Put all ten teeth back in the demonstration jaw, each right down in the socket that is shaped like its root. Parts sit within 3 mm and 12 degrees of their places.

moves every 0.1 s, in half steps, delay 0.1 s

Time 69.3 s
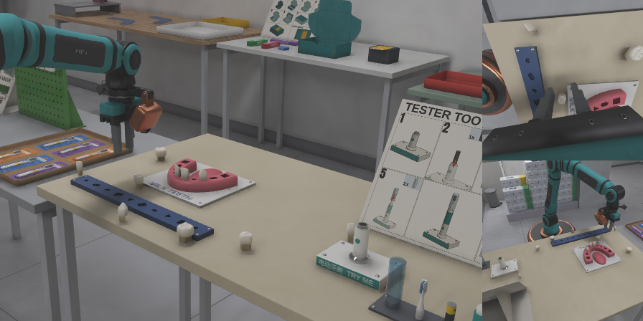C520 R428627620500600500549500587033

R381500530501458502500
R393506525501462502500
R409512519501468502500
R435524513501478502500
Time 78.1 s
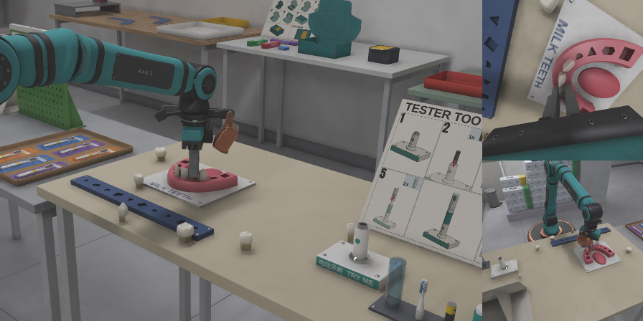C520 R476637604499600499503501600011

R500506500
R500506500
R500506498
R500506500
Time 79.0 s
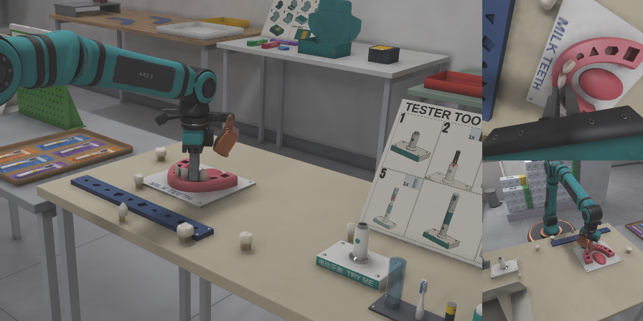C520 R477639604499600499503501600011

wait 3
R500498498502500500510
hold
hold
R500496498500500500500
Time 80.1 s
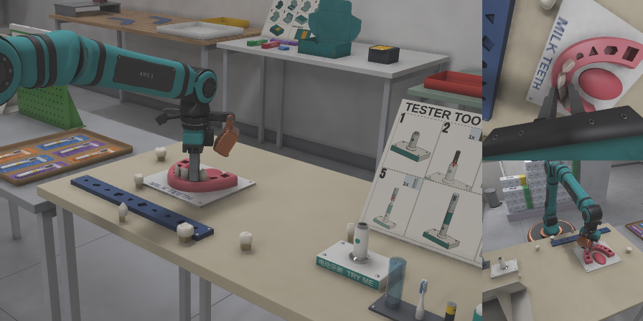C520 R477639605499600499503501600021

R498450496
R500450498
R500456498
hold
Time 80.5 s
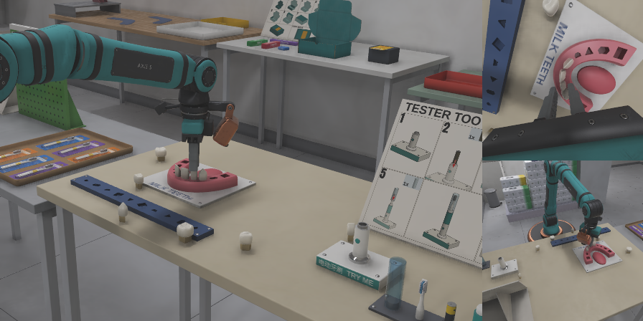C520 R476632604499600499503501600021

R500484498
hold
hold
R502494488
R507492478
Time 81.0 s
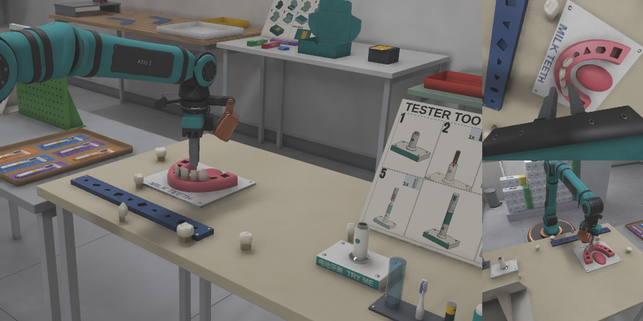C520 R477629604499600499503501600021

R517488458
R528488437500500500506
R538488413
R545492397500500500512
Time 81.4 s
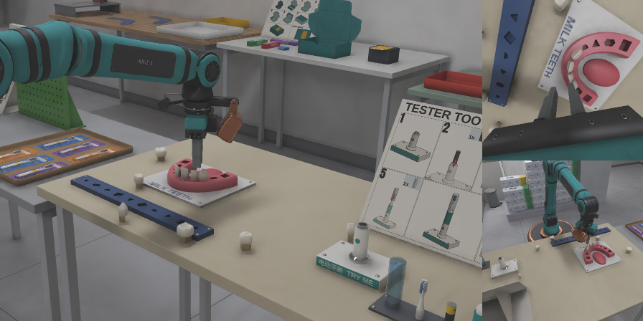C520 R480628598499600499503501600027

R549494387
R551494383500500498506
R551496383
R553496383500500498503
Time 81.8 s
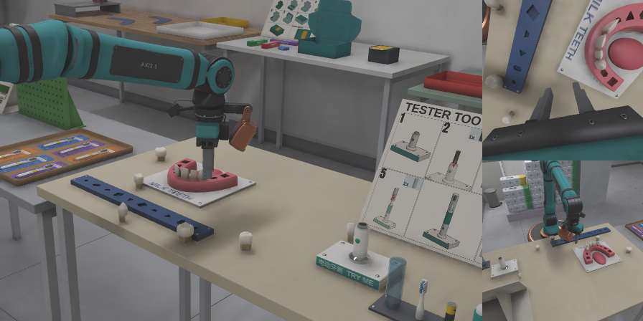C520 R488627580499600500503501600039

R553498383
R553498383
R549498381
R549498379
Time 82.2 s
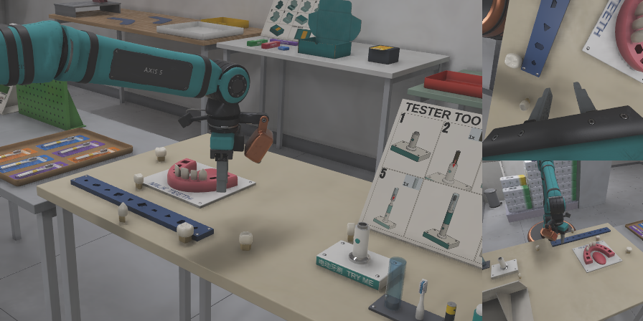C520 R496627562499600500503500600042

R547496381
R545496383
R541500395500500498500
R536510411
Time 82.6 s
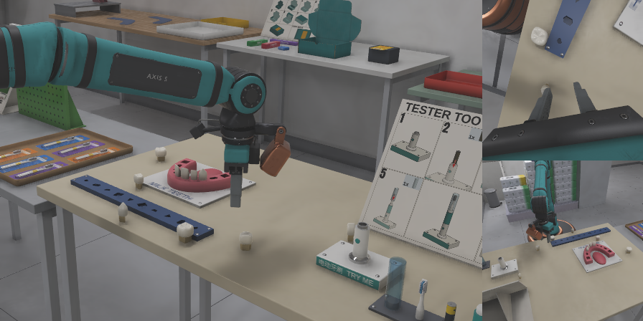C520 R504627543499600500503500600042

R526524435
R519536457
R509546478
R504554490
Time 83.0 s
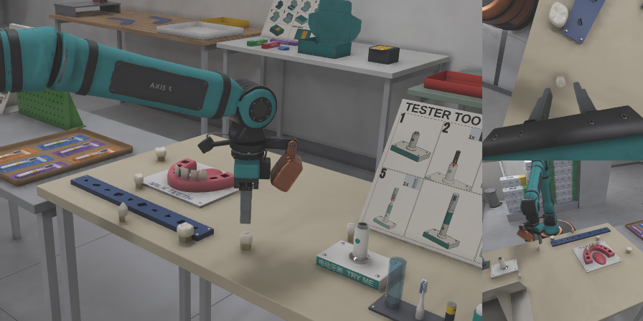C520 R508631532500600500503500600042

R498554498
R498550500
R498540502
R498528502
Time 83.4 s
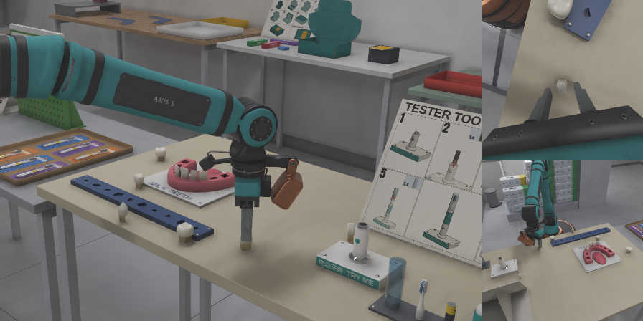C520 R509640532500600500503500600042

R500514502
hold
R498500498
hold
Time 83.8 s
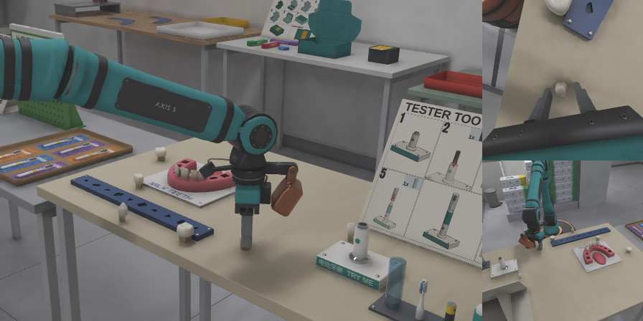C520 R509643532500600500503500600042

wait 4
R498498502
hold
hold
hold
